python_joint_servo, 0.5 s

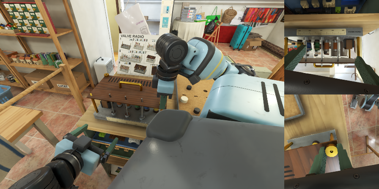R joints 21 78 29 141 101 -114 26, 285 -388 1005, -1 0 -100, -39 92 0, 25. L joints 107 15 -98 117 -156 40 -130, 411 -170 955, 33 -83 -45, 94 26 20, 110. Torso joints 411. Base. Head -55 40. Camera 160 -70 1326, 44 -63 -64, -82 -57 0
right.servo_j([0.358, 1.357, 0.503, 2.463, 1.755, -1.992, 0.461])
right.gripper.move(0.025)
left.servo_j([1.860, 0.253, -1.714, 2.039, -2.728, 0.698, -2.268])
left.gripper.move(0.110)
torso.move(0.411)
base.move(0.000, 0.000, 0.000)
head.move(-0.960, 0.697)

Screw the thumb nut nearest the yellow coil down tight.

right.servo_j([0.352, 1.359, 0.508, 2.463, 1.755, -1.989, 0.584])
right.gripper.move(0.000)
head.move(-0.958, 0.697)
